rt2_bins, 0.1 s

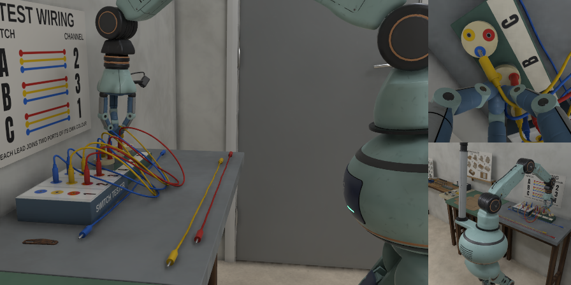R 601 -123 105, 5 0 -100, -49 87 -3, 0, tips 0 -10 146, 1 6 146, -5 -1 145. Base. Camera 224 885 308, 13 -97 -22, -99 -14 0

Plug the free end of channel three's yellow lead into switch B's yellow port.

0 129 128 126 128 128 128 245 128 128 128 128 128 128 128 128 128 128 128 128
